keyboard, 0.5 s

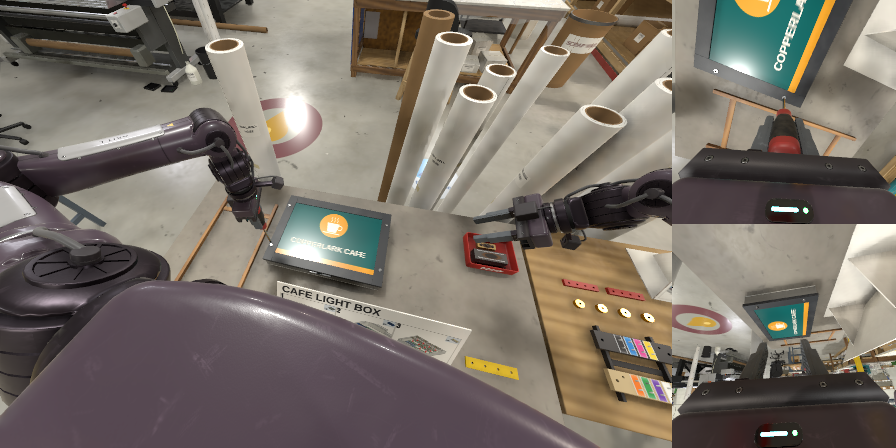R 350 467 283, -67 71 22, -31 -1 -95, 47. L -225 544 361, 0 100 0, 5 0 -100, 29. Base. Head 23 57. Camera 1642, 0 84 54, 100 0 0

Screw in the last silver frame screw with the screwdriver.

L> d1 w1 q54 x29
